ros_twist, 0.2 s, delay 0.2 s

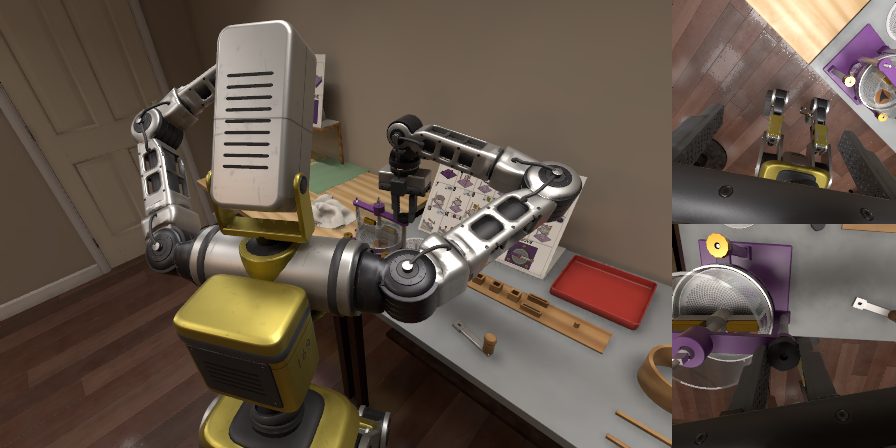R 367 -169 264, 0 0 -100, -23 -97 0, 28. L 376 150 437, 0 0 -100, 0 -100 0, 110. Base. Camera -339 -269 704, 78 31 -54, 31 -95 -10

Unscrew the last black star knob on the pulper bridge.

right_twist: {linear: {x: 0.000, y: 0.000, z: 0.000}, angular: {x: 0.00, y: 0.00, z: 2.08}}
right_gripper: {position: 0.000}
left_twist: {linear: {x: 0.000, y: 0.000, z: 0.000}, angular: {x: 0.00, y: 0.00, z: 0.00}}
left_gripper: {position: 0.110}
cmd_vel: {linear: {x: 0.000, y: 0.000}, angular: {z: 0.00}}
